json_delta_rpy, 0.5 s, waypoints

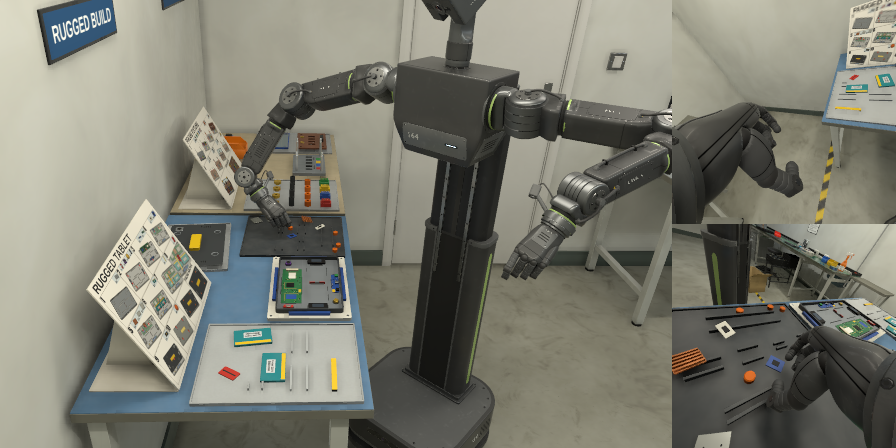R 220 -471 40, -37 5 -93, 14 99 0, 19, tips 14 18 91, 14 61 92, 6 37 63, -9 34 55, -18 33 50. L 400 373 307, 0 -31 -95, -100 0 0, 30, tips 13 -10 91, 13 -69 92, 5 -37 62, -8 -33 56, -18 -32 49. Base. Camera 1325 710 875, -67 -58 -46, -66 75 3

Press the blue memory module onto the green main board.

{"right": {"position": {"x": -9.8, "y": 27.3, "z": -13.9}, "rotation": {"roll": 0.9, "pitch": 7.0, "yaw": 0.1}, "grip": 0.22, "thumb": {"thumb_x": -0.4, "thumb_y": -0.6, "thumb_z": 0.0}, "index": {"index_x": 0.1, "index_y": 0.2, "index_z": 0.4}, "middle": {"middle_x": 0.0, "middle_y": -0.3, "middle_z": -0.4}, "ring": {"ring_x": 0.0, "ring_y": 0.1, "ring_z": 0.0}, "little": {"little_x": 0.2, "little_y": 0.0, "little_z": 0.2}}, "left": {"position": {"x": 0.0, "y": -0.1, "z": 0.1}, "thumb": {"thumb_x": 0.7, "thumb_y": 0.0, "thumb_z": 0.3}, "middle": {"middle_x": 0.0, "middle_y": -0.2, "middle_z": -0.3}, "ring": {"ring_x": 0.0, "ring_y": 0.1, "ring_z": 0.0}, "little": {"little_x": 0.2, "little_y": 0.0, "little_z": -0.7}}}
